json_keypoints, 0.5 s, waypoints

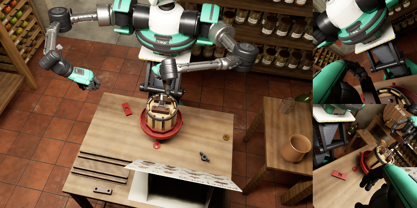R 423 -269 272, -1 0 -100, -34 94 0, 31, tips 15 24 125, 24 70 126, 7 70 125, -10 40 66, -21 39 60. L 367 68 319, -1 0 -100, 92 38 -1, 76, tips 15 2 126, 24 -89 125, 6 -89 125, -10 -42 56, -22 -42 51. Base. Camera 1075 179 1146, -58 -12 -81, -21 98 0
{"right": {"points": [423.9, -268.9, 391.5, 432.1, -293.4, 271.6, 414.4, -245.3, 271.5], "thumb": [15.1, 23.7, 124.7], "index": [23.5, 69.6, 125.6], "middle": [6.8, 70.4, 125.2], "ring": [-9.7, 40.4, 65.9], "little": [-21.2, 39.0, 59.5]}, "left": {"points": [367.5, 68.6, 439.4, 411.1, 86.2, 319.0, 322.6, 49.8, 319.7], "thumb": [14.9, 1.6, 125.6], "index": [24.0, -89.0, 125.4], "middle": [6.5, -89.2, 125.2], "ring": [-10.5, -42.2, 56.3], "little": [-21.9, -41.9, 51.0]}, "base": [0.0, 0.0, 0.000]}

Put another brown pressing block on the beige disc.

{"right": {"points": [423.7, -269.1, 391.7, 431.9, -293.7, 271.8, 414.1, -245.2, 271.7], "thumb": [15.0, 23.8, 124.7], "index": [23.5, 69.7, 125.6], "middle": [6.8, 70.5, 125.2], "little": [-21.0, 38.9, 59.6]}, "left": {"points": [405.0, 29.2, 394.5, 444.3, 29.0, 274.2, 363.6, 28.9, 274.9], "thumb": [15.1, -13.6, 127.0], "index": [22.9, -80.8, 125.6], "middle": [6.3, -81.2, 124.9], "ring": [-10.2, -42.1, 56.4], "little": [-21.4, -41.5, 51.2]}, "base": [0.2, -0.1, 0.000]}
